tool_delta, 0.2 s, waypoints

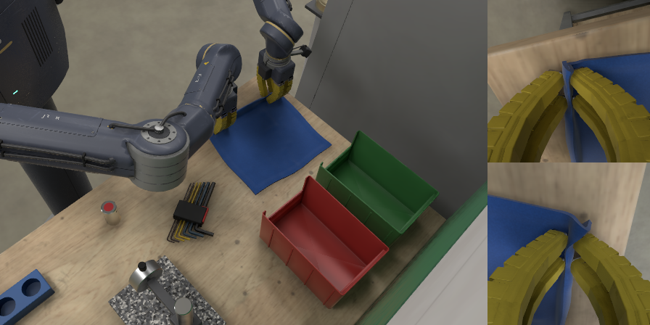R -8 1024 747, 0 100 0, -60 0 80, 3. L 139 1023 857, 0 100 0, 60 0 -80, 3. Camera 1929, 5 85 53, 100 -6 0

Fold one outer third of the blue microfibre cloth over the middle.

R500496493500500500497 L500503491500500500498
